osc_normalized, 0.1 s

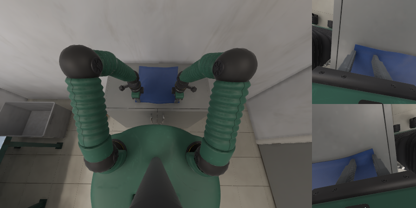R 436 -135 818, -1 0 -100, -100 0 1, 46. L 434 134 818, 0 0 -100, 100 0 0, 46. Base. Head 1 69. Camera 91 1 1592, 36 1 -93, 3 -100 0

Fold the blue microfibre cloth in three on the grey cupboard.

[-0.003, -0.002, -0.008, 0.000, 0.000, 0.000, 0.16, 0.001, 0.002, -0.006, 0.000, 0.000, 0.000, 0.16, 0.000, 0.000, 0.000, 0.000, 0.000]
